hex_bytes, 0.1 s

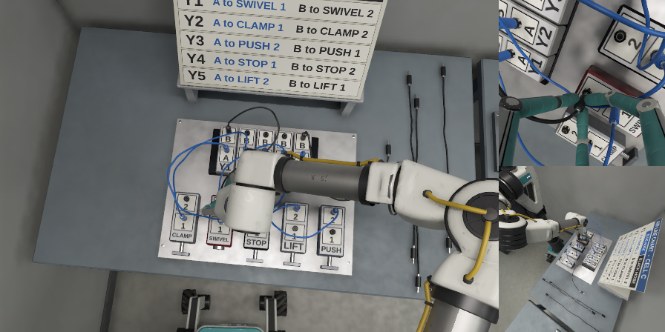R -68 1006 171, -22 95 22, -17 18 -97, 8, tips 0 -11 199, 8 6 198, -9 6 198. Base. Camera 1083, -1 97 24, 100 1 0

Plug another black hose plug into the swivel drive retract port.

804806806800800800FFF800800800800800800800800800800800800
